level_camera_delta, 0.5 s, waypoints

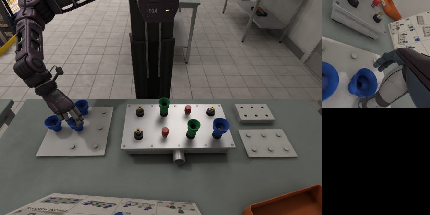R -301 508 401, 1 100 -8, 84 -5 -55, 63, tips 13 1 104, 20 77 106, 6 77 106, -8 34 55, -18 32 50. Base. Camera 583, 2 74 67, 100 -3 0

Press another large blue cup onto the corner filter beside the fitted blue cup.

R502525504500500500499t500500500i500500500r500500500l500500500 B500500500
